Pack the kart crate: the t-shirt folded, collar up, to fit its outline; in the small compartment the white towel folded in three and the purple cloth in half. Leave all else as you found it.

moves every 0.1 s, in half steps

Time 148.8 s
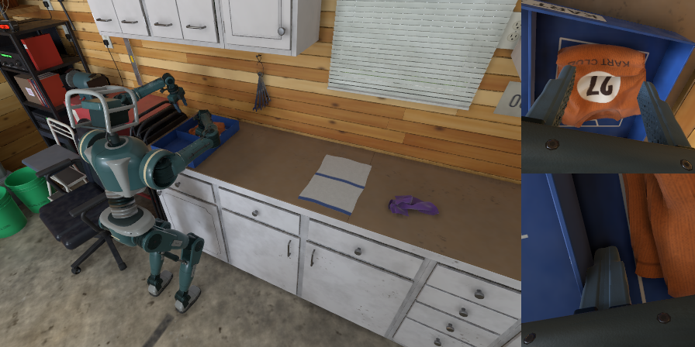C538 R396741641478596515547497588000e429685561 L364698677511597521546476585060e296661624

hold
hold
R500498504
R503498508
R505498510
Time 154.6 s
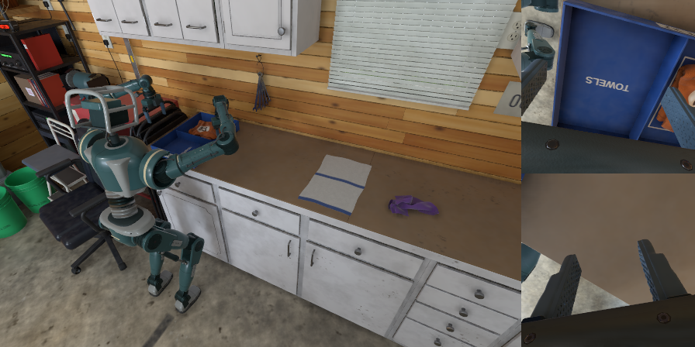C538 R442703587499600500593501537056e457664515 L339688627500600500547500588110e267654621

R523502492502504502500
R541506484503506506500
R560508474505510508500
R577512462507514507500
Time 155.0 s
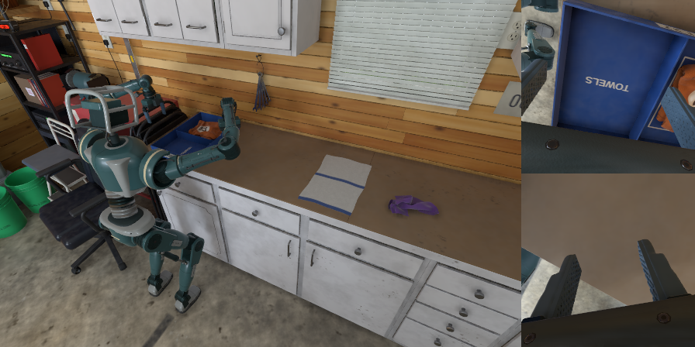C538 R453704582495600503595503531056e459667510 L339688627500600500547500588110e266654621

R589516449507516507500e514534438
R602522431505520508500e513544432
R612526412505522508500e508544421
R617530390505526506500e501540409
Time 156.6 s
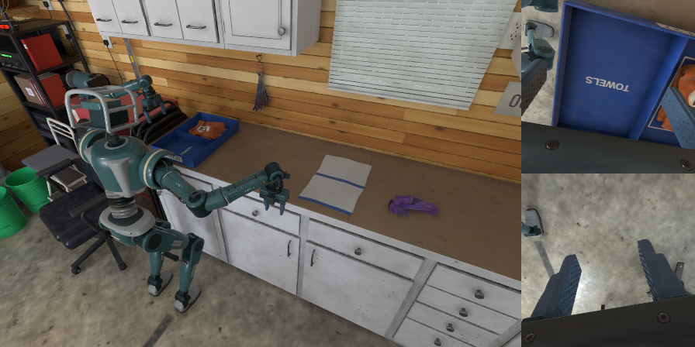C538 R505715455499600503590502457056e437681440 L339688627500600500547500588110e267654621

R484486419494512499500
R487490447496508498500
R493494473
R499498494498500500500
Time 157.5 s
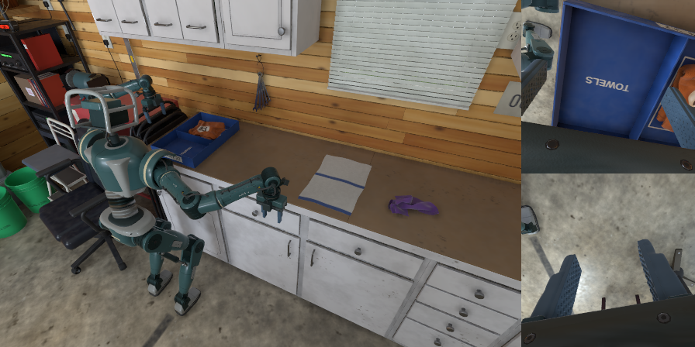C538 R503713446500600500588500453056e432680436 L339688627500600500547500588110e267654620

B486487500
B478479500
B472473500
B467469500
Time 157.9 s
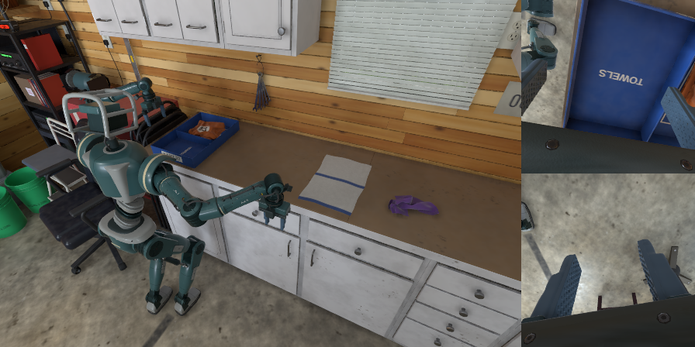C538 R506713434500600500588500453056e435680425 L342688616500600500547500588110e270654609

B465468500
B465467500
B466469500
L500500502 B470472500
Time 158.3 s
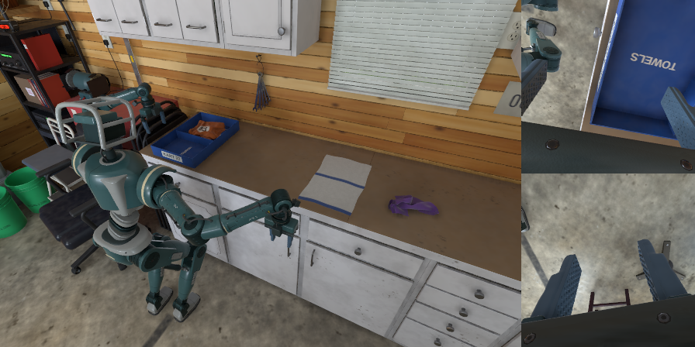C538 R512713414500600500588500453056e441680404 L348688596500600500547500588110e275654589

B475477500
B482483500
B489490500
B497497501
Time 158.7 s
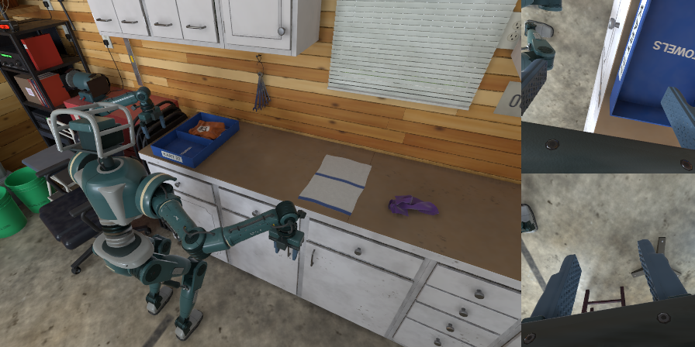C538 R515713402500600500588500453056e444680393 L351688584500600500547500588110e278654578

B500500505
B501501511
B500500518
B500500525
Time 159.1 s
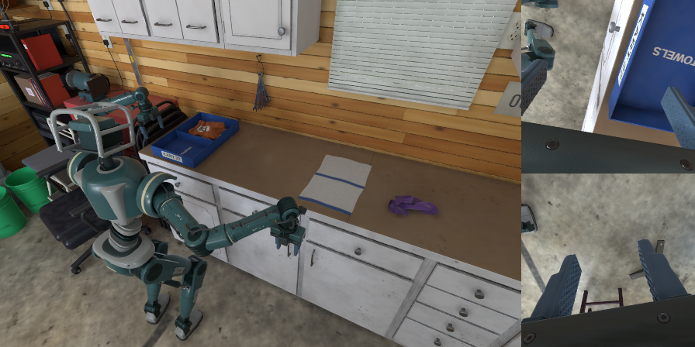C538 R516713408500600500590500456056e446680397 L347688585500600500544500590110e274654576

B500500532
B500500539
B499500545
B499500550
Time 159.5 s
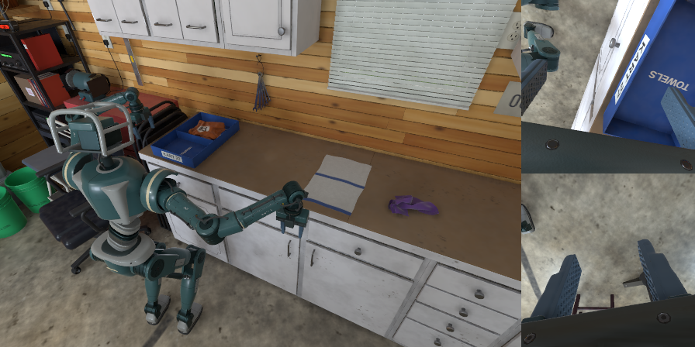C538 R522713429500600500594500466056e454680409 L334688585500600500534500594110e263654568

B500500555
B500499560
B500499565
B500500569
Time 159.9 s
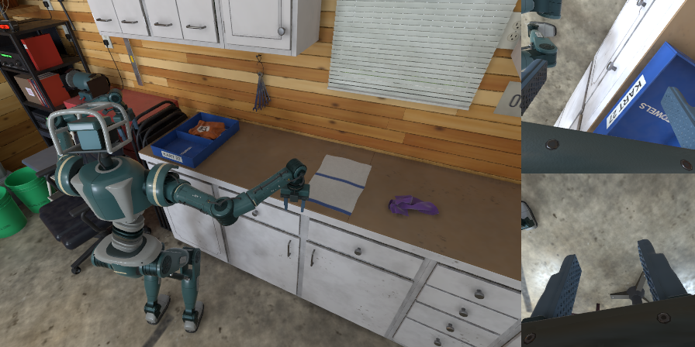C538 R527713462500600500599500484056e463680431 L314688582500600500516500599110e247654552

B500501573
B500500577
B500500580
B500500581
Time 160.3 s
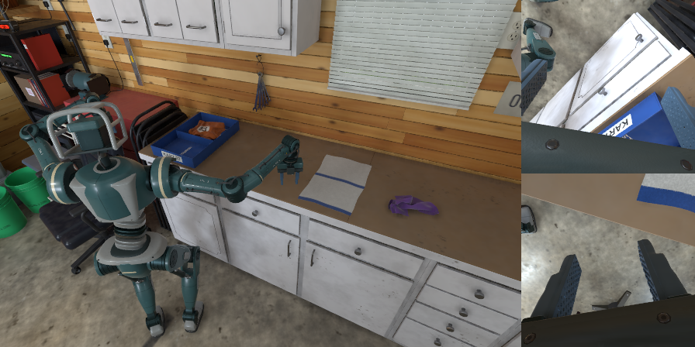C538 R524713505500600500600500507056e469680460 L289688573500600500493500600110e230654529

B500500583
B500500584
B500500585
B500500584
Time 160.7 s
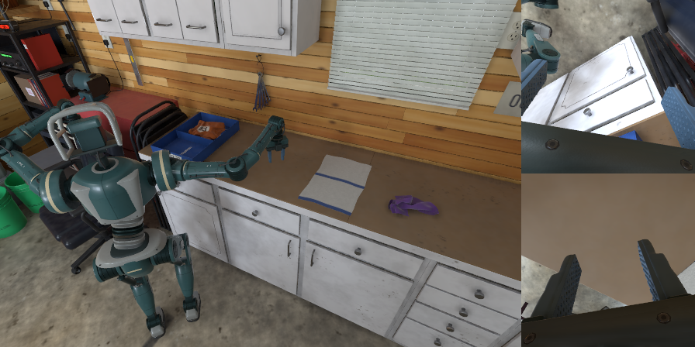C538 R509713551500600500595500532056e467680493 L264688557500600500468500595110e219654500

B500500584
B500500583
B500500581
B500500578
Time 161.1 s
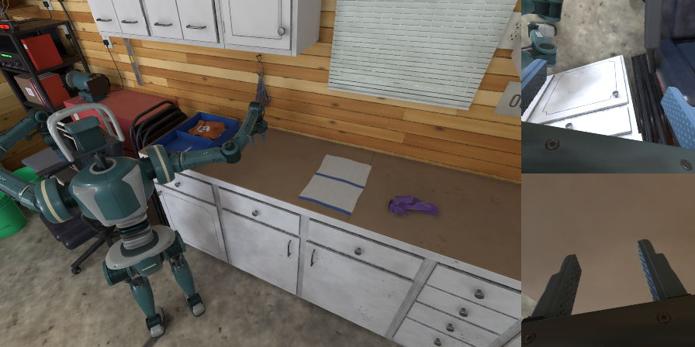C538 R484713590500600500584500554056e458680524 L245688536500600500446500584110e216654469

B500500576
B500500572
B500500569
B500500565
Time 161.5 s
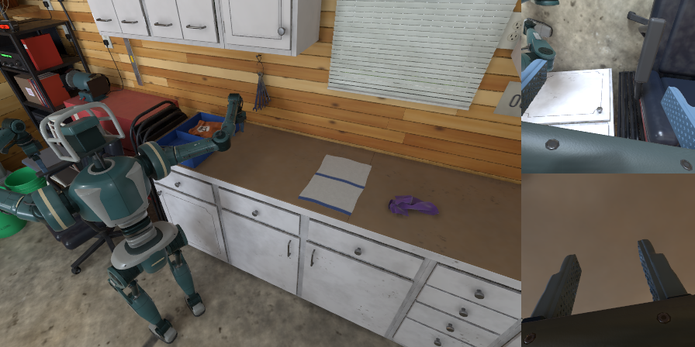C538 R454713619500600500570500571056e443680549 L233688513500600500429500570110e219654441

B500500560
B500500554
B500500549
B500500543
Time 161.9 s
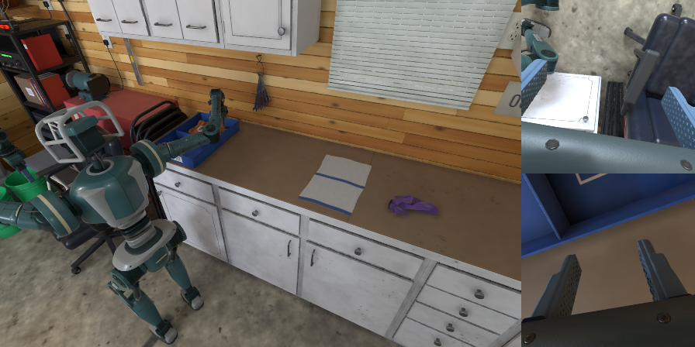C538 R427713636500600500557500582056e428680565 L227688495500600500418500557110e226654422

B500500537
B500500531
B500500524
B500500517
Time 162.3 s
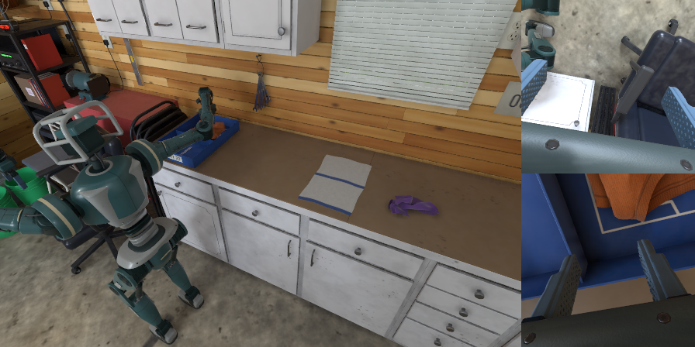C538 R411713644500600500549500587056e419680573 L226688484500600500413500549110e231654411

B500500510
hold
hold
hold
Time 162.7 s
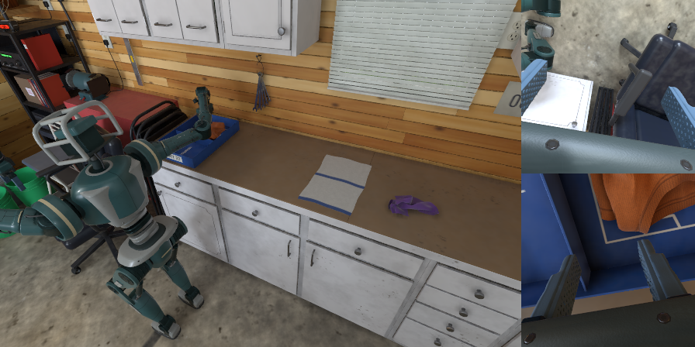C538 R408713645500600500547500588056e417680574 L225688482500600500412500547110e232654409

B500498501
B500493501
B500485501
B501478501
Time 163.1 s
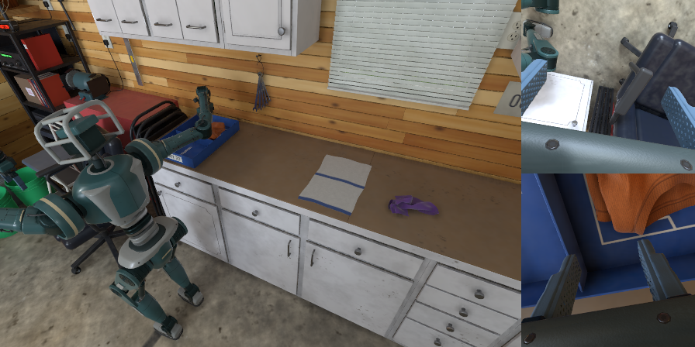C538 R409713648500600500547500588056e418680577 L227688484500600500412500547110e234654411

B501473501
B501470501
B501467501
B501467501
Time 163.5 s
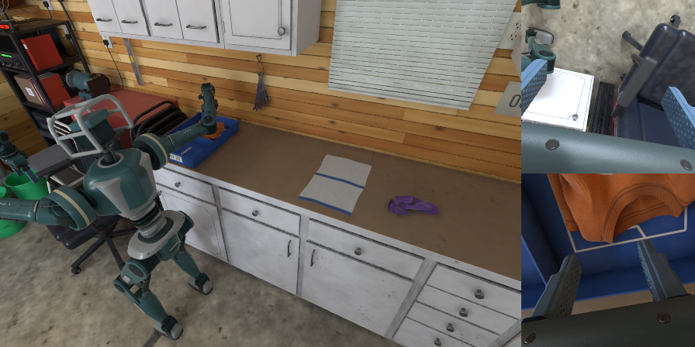C538 R414713660500600500547500588056e424680589 L232688495500600500412500547110e240654423

B501468502
B501471502
B500476501
B500483500
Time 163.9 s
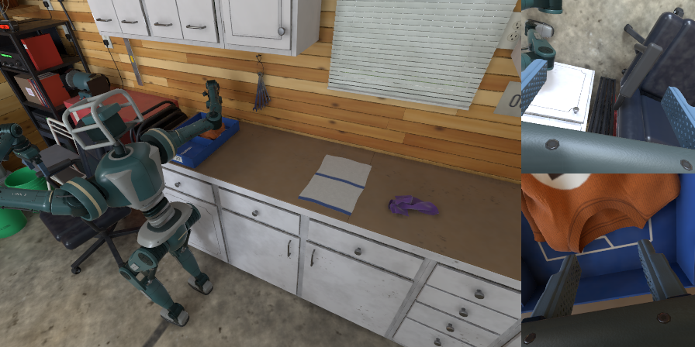C538 R419713672500600500546500589056e429680601 L238688506500600500411500546110e246654434

B500489500
hold
hold
hold
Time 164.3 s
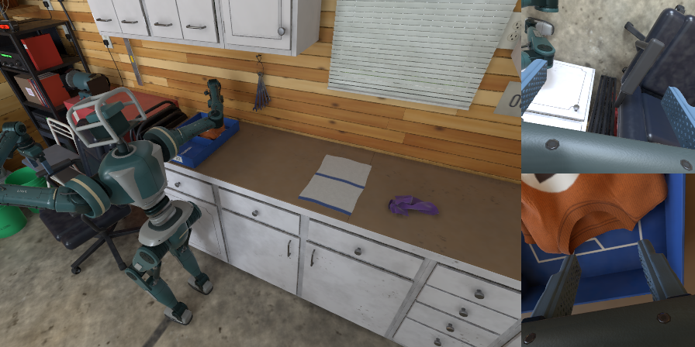C538 R420713674500600500546500589056e430680603 L239688509500600500411500546110e247654436

hold
hold
R490518525500500500497e486488518
R483534548500502500496e469488535
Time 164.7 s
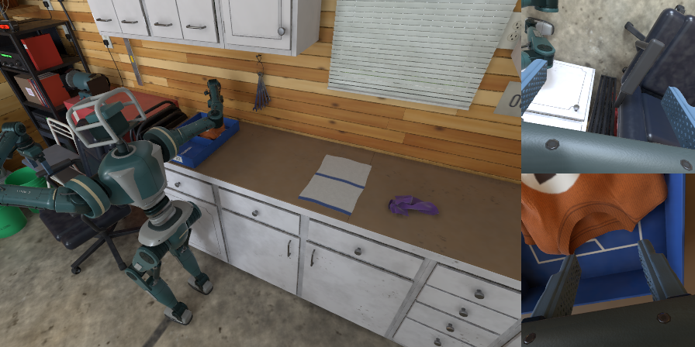C538 R420714675500600500546500589053e429679604 L239688508500600500411500546110e247654436

R478542559
R479542554
R487540533
R495538513
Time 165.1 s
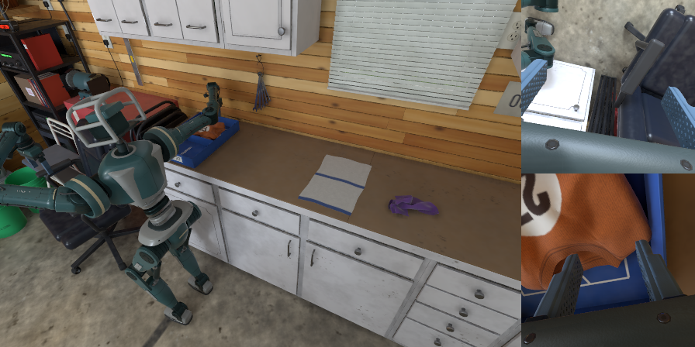C538 R416723686500600499547501588052e421680613 L239688509500600500411500546110e247654436

R500536504
R500536502
R498536502
R498538502
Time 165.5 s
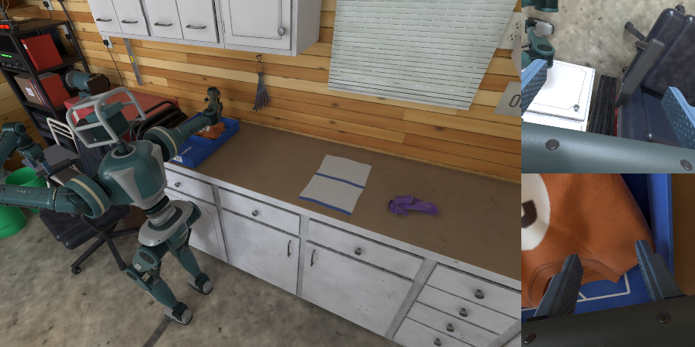C538 R416731687500600500547500588052e421681612 L239688509500600500411500546110e247654436

R498538502
R500534502
R500520502
hold
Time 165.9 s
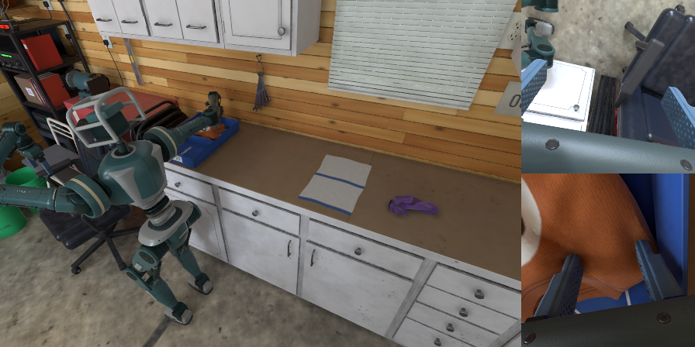C538 R415738687500600500547500588052e421682613 L239688509500600500411500546110e247654436

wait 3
R500502500
hold
R500502500
R500502500
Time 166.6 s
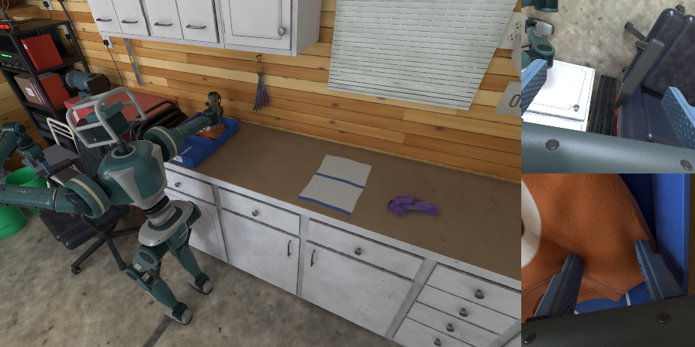C538 R415739687500600500547500588052e421682613 L239688509500600500411500546110e247654436

R500502500
R498502498
R495502494
R495502490
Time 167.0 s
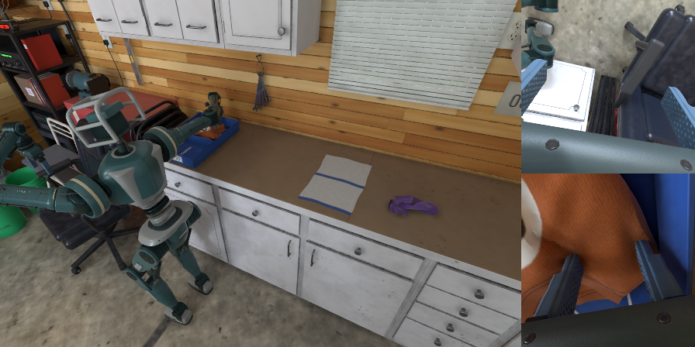C538 R415739687500600500547500588052e422682612 L239688509500600500411500546110e247654436

R497502488
R495502488
R495504490
R495504490
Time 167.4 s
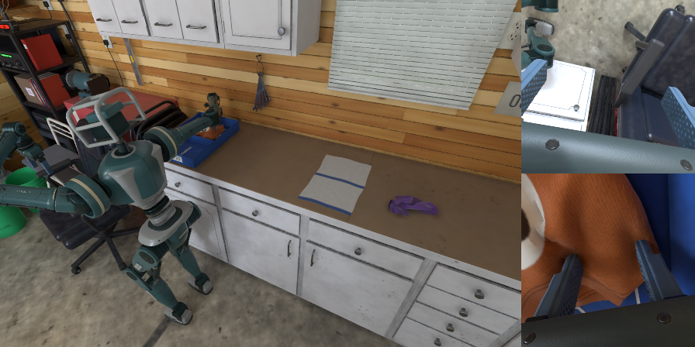C538 R414739684500600500547500588052e424681610 L239688509500600500411500546110e247654436

R495502488
R495500492
R498500496
hold
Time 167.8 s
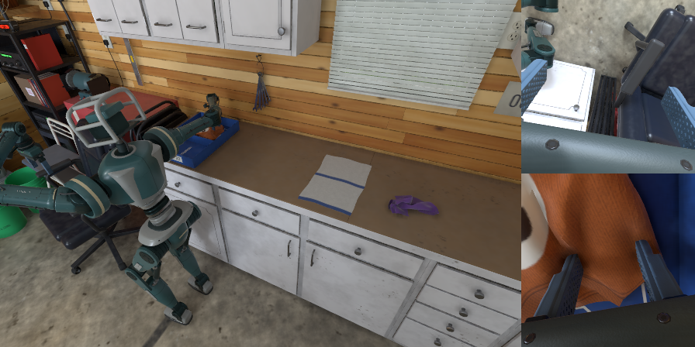C538 R413740683500600500547500588052e425681609 L239688509500600500411500546110e247654436

hold
hold
R500494502498500500497
R500486502496500502500
R500482502496500502500
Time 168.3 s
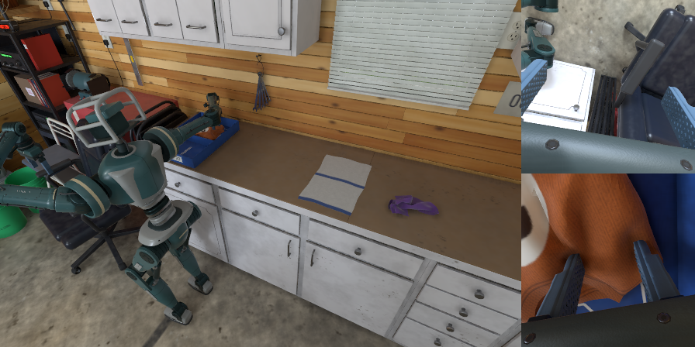C538 R413738683499600498547502588049e424681610 L239688509500600500411500546110e247654436

R500482502496500502500
R505490506496500502500
R507498511494500503500
R508502515494500503500
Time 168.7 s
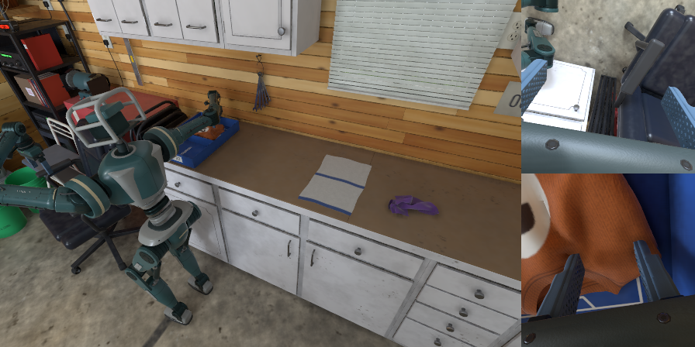C538 R414736684497600495547506588049e421681612 L239688508500600500411500546110e247654436

R505504514494500503500
R503510506
R500514502
R502516500
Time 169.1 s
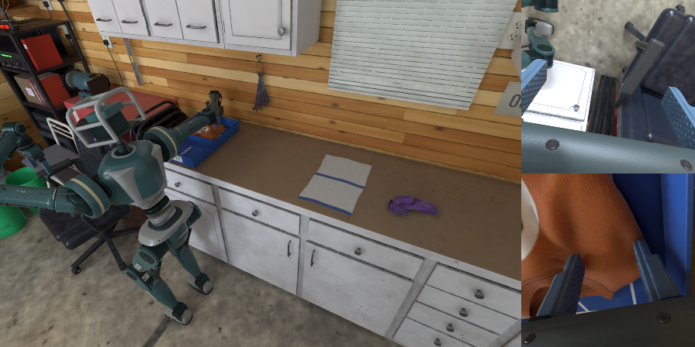C538 R415738686496600492547509588049e418682615 L239688509500600500411500546110e247654436

R500516500
R500510500500500500497
hold
hold
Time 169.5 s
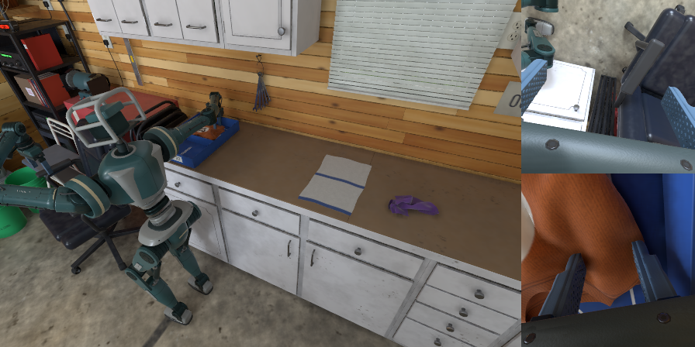C538 R415740686496600493547509588046e418682615 L239688509500600500411500546110e247654436

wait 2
R500502500
R500504500
R500504500
R500504500
R500504500
R500504500
R500506500
hold
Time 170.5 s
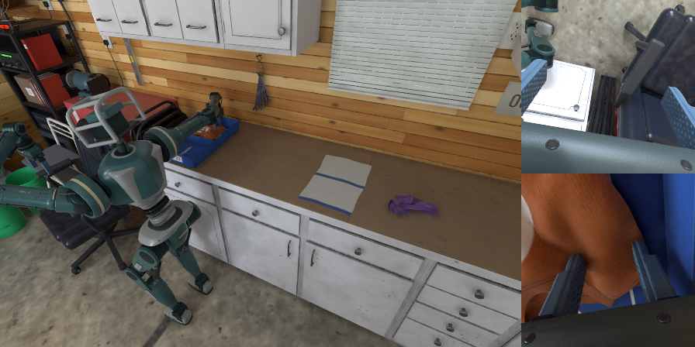C538 R415740686496600493547508588046e418682615 L239688508500600500411500546110e247654436

R500504500500500500496
hold
hold
R500506500
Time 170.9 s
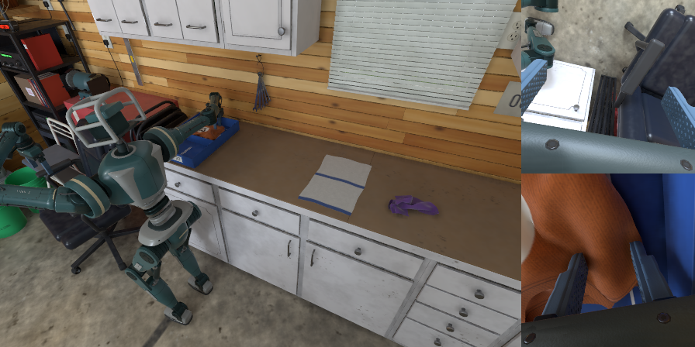C538 R415740686496600493547508588042e418682615 L239688508500600500411500546110e247654436

R500506500498500500494
hold
hold
hold
R500504500498500500494
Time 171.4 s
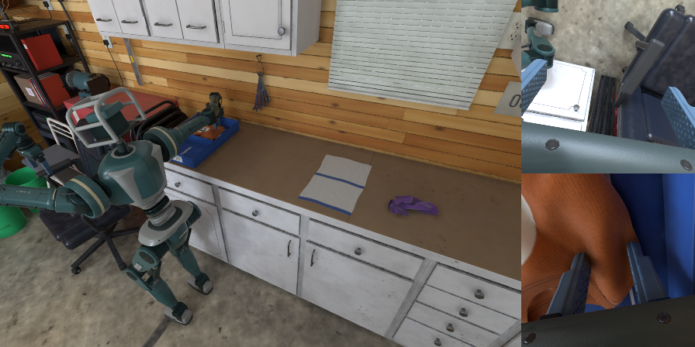C538 R415740686496600493547508588036e418682615 L239688508500600500411500546110e247654436

hold
R500506500
R500506498500500500500
R500506500500500500494
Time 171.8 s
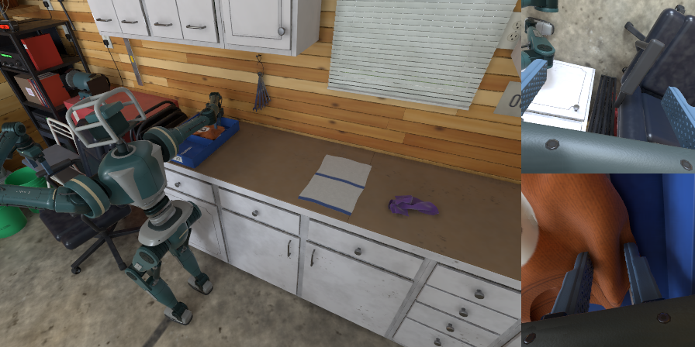C538 R415740686496600493547508588031e418682615 L239688508500600500411500546110e247654436

R500506500
hold
hold
R500504500500500500493
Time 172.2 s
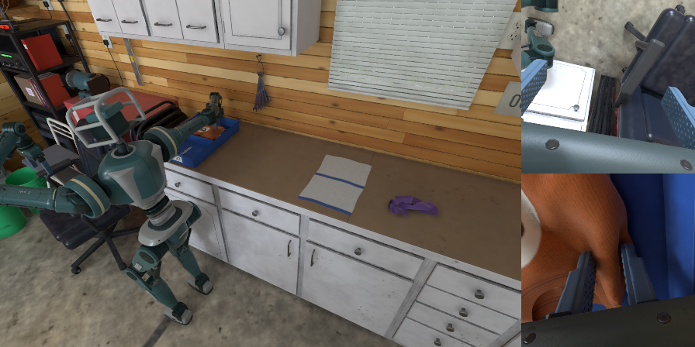C538 R415740686496600493547508588022e418682615 L239688508500600500411500546110e247654436

R500506500
R500506500
hold
R500506500498500500490
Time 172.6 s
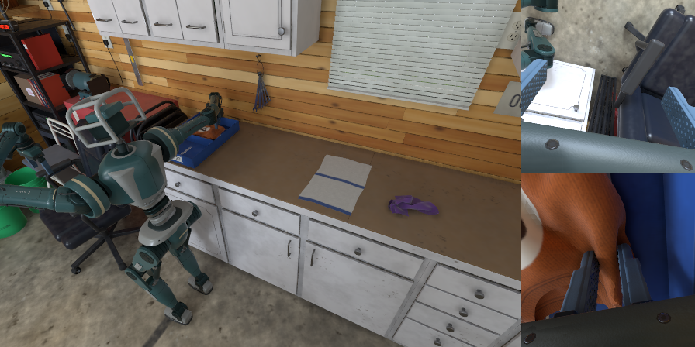C538 R415740686496600493547508588016e418682615 L239688508500600500411500546110e247654436

R500504500498500500490
R500506500500500500494
R500506502500500500494
R500506502500500500495
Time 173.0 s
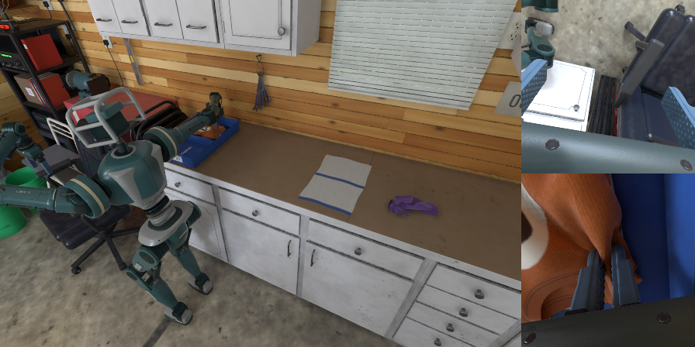C538 R415740686496600492547509588009e418682615 L239688508500600500411500546110e247654436

hold
hold
hold
R500500502
R500496502500500500504
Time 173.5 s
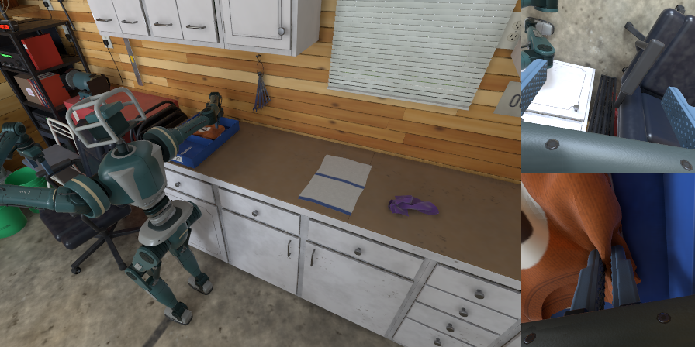C538 R415740686496600492547509588008e418682615 L239688508500600500411500546110e247654436

R500496500
R500498500500500500510
hold
R500498500
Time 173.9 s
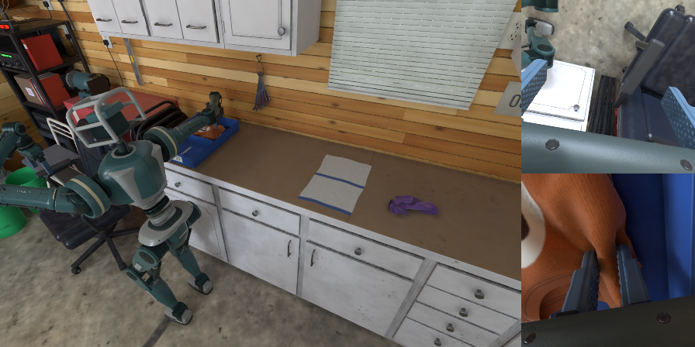C538 R415739686496600492547509588018e418682615 L239688509500600500411500546110e247654436

R502484498
R502470496500500500504
R502464496
R504464496500500500511
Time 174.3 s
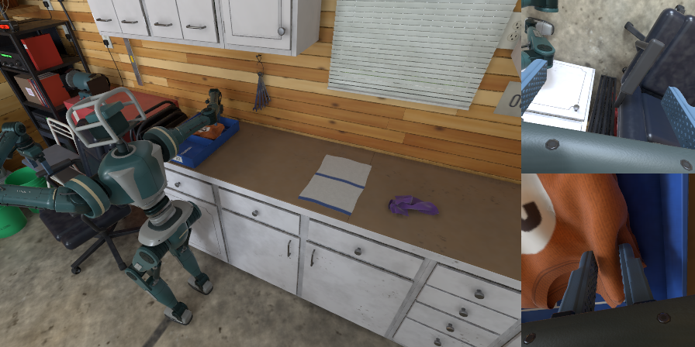C538 R415733685496600492547509588027e419681615 L239688509500600500411500546110e247654436

R509468489502500500500
R514470480504500498513
R518472476506500497500
R518472476506500497513
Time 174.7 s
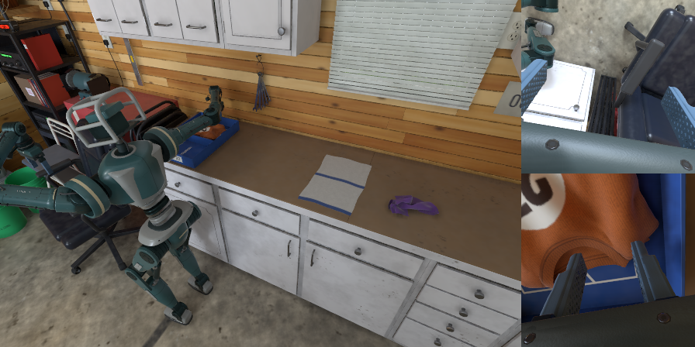C538 R418726681497600496547505588048e424679610 L239688509500600500411500546110e247654436

R518472478504500498500
R518472478504500498513
R518472478504500498500
R516474480504500498500
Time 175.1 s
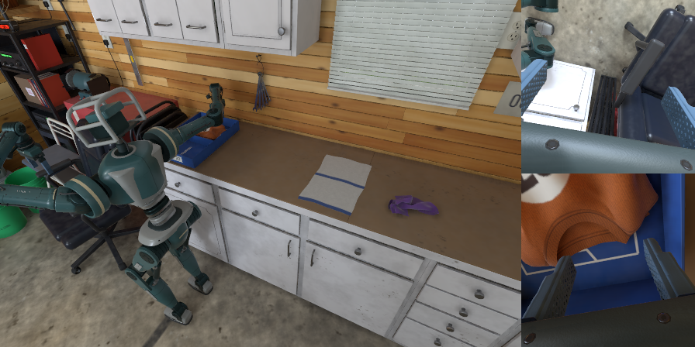C538 R422720676499600499547501588066e429678604 L239688509500600500411500546110e247654436

R509484487
R504494496
R500500500
hold
hold
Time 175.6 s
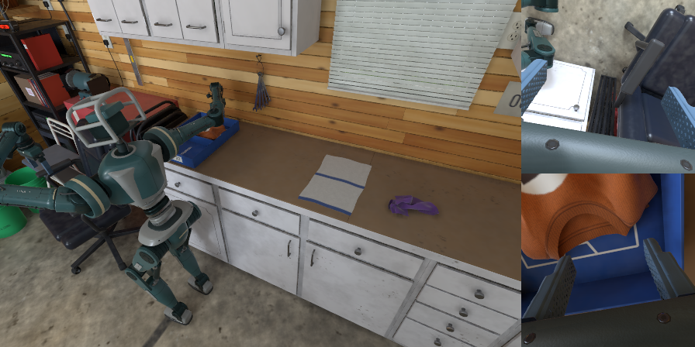C538 R423719675500600500547500588066e430677602 L239688509500600500411500546110e247654436

hold
R491514513498500500493
R481526526496500502485
R477534532496500502500
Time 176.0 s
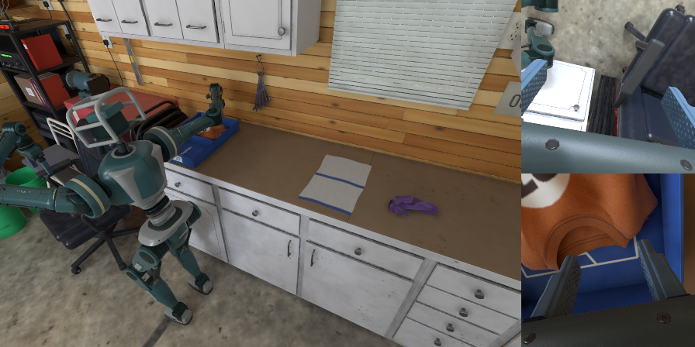C538 R420722679499600498547503588051e428678605 L239688509500600500411500546110e247654436

R479534530496500502488
R479532530494500503500
R481530528494498503500
R486532520
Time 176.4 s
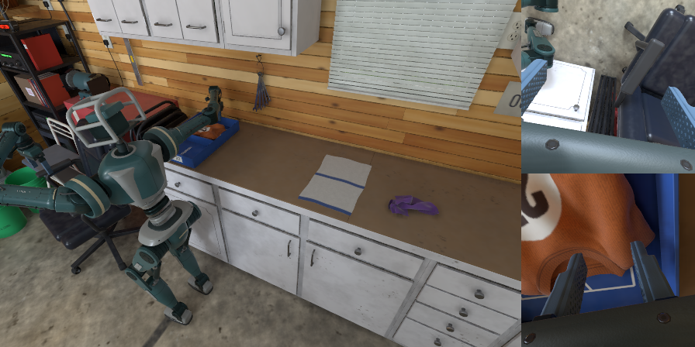C538 R416729685497600494546507588043e420680613 L239688509500600500411500546110e247654436

R495532507
R498530502
R498530502
R498530502
